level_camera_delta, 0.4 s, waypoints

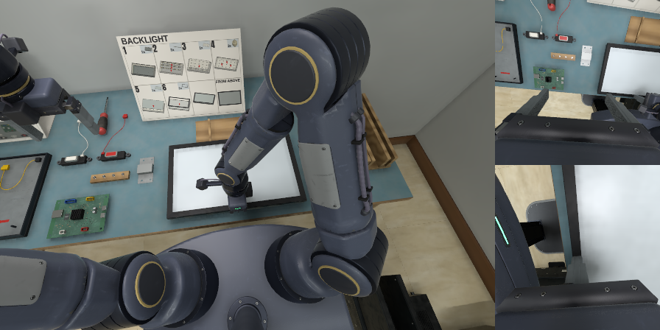R -30 686 226, 1 100 -9, -13 9 99, 0. L -396 402 298, 0 100 0, 99 0 15, 110. Base. Head -8 62. Camera 735, 0 88 47, 100 0 0

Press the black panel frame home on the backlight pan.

R500495500504500500500 L500500500500500500500 B500500500
